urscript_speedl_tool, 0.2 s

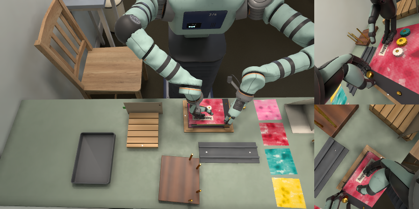R 171 790 341, 80 57 -19, -55 82 13, 35, tips 12 15 104, 20 63 105, 5 64 105. L 270 809 337, 1 100 1, 45 -2 89, 26, tips 12 -20 105, 20 -58 105, 5 -58 105. Base. Camera 883, -5 89 45, 100 5 0

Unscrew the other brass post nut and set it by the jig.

speedl(in_tool([0.000, 0.000, 0.000, 0.00, 0.00, 0.00]), a=5) # right
rq_move(127) # right
set_thumb([0.000, 0.000, 0.000]) # right
set_index([0.000, 0.000, 0.000]) # right
set_middle([0.000, 0.000, 0.000]) # right
speedl(in_tool([0.000, -0.003, 0.001, 0.00, -0.01, 2.09]), a=5) # left
rq_move(171) # left
set_thumb([0.000, 0.000, 0.000]) # left
set_index([0.000, 0.000, 0.000]) # left
set_middle([0.000, 0.000, 0.000]) # left
set_base([0.000, 0.000, 0.00])
